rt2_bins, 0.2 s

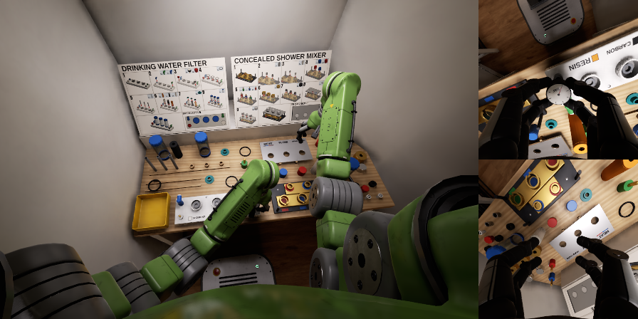R 511 -340 220, 0 0 -100, 63 78 0, 58, tips 18 -37 147, 18 37 147, -18 37 147, -18 -37 147. L 336 -99 97, 1 1 -100, 43 90 1, 20, tips 19 18 146, 18 -18 146, -18 -15 146, -18 16 146. Base. Camera 99 -10 839, 51 -6 -86, -12 -99 0

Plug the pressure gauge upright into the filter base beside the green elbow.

0 128 128 128 128 128 128 137 128 128 128 128 128 128 128 128 128 128 128 128 128 128 124 128 128 128 245 127 127 128 128 130 128 128 130 127 128 126 128 128 128 128
